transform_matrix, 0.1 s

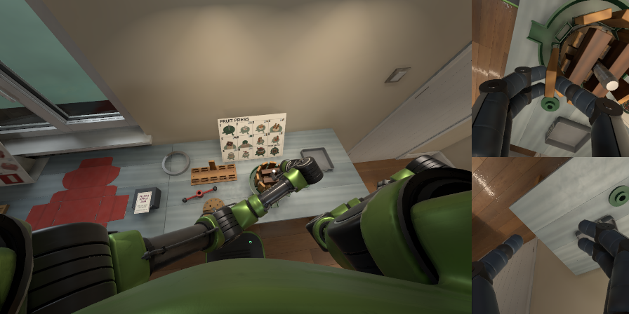R 245 -674 312, 15 -8 -98, 47 88 0, 65, tips 0 -42 145, 12 41 147, -12 40 147. L 361 -264 233, -8 -2 -100, 95 31 -8, 6, tips 0 12 144, 12 -11 146, -12 -11 147. Base. Head -6 59. Camera 100 -11 950, 51 -5 -86, -10 -99 0
right matrix: -0.870 0.469 0.153 0.245 0.461 0.883 -0.083 -0.674 -0.174 -0.001 -0.985 0.312; gripper: 0.065; thumb: 0.000 -0.042 0.145; index: 0.012 0.041 0.147; middle: -0.012 0.040 0.147
left matrix: -0.307 0.948 -0.083 0.361 0.952 0.307 -0.018 -0.264 0.008 -0.084 -0.996 0.233; gripper: 0.006; thumb: 0.000 0.012 0.144; index: 0.012 -0.011 0.146; middle: -0.012 -0.011 0.147
base: 0.000 0.000 0.000
head: -0.101 1.029

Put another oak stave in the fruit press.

right thumb: 0.000 -0.042 0.146; middle: -0.012 0.041 0.147
left matrix: -0.326 0.942 -0.083 0.360 0.945 0.325 -0.027 -0.266 0.001 -0.087 -0.996 0.201; gripper: 0.000; thumb: 0.000 -0.008 0.135; index: 0.012 0.003 0.139; middle: -0.012 0.005 0.139
